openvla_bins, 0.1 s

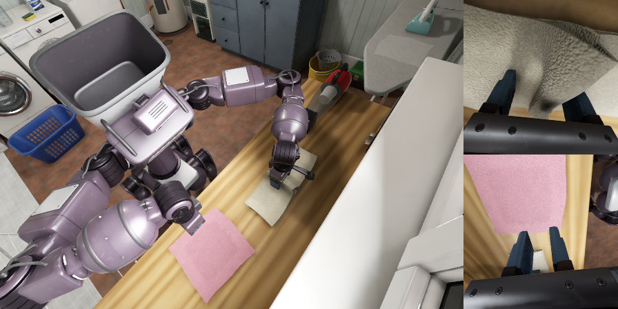R -118 200 662, 9 56 82, -75 -51 43, 26. L 190 92 884, 9 56 82, -62 68 -39, 66. Camera 820, -11 -56 -82

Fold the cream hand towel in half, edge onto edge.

128 128 128 128 128 128 71 128 128 128 127 128 128 152
